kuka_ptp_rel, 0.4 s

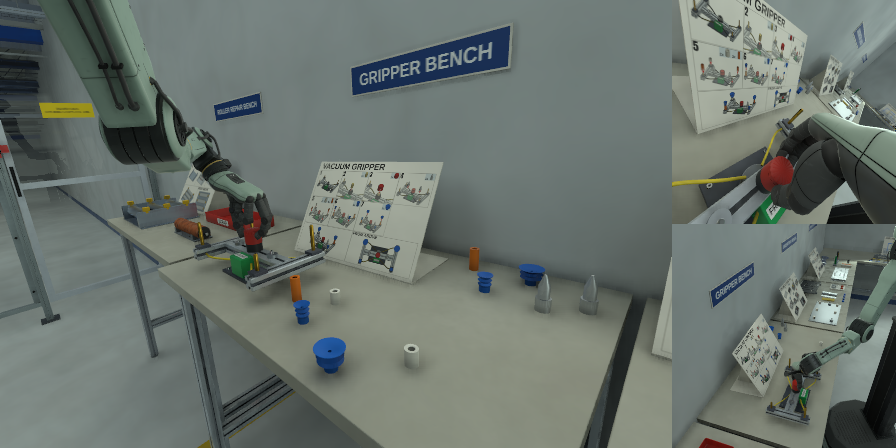R joints -29 30 62 -33 -111 116, 593 158 966, 0 0 -100, -5 -100 0, 35, tips 15 28 148, 30 83 150, 8 82 149, -13 52 68. Torso joints 841. Base. Camera -126 -319 1193, 92 31 -26, 30 -95 -7

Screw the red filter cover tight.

PTP_REL {A1 -0.06, A2 0.13, A3 -0.21, A4 -0.04, A5 -0.24, A6 0.36}
GRIP(37.9)
SET_thumb({thumb_x -9.1, thumb_y -15.0, thumb_z 2.3})
SET_index({index_x 1.2, index_y 6.9, index_z 1.4})
SET_middle({middle_x 0.1, middle_y 7.3, middle_z 2.0})
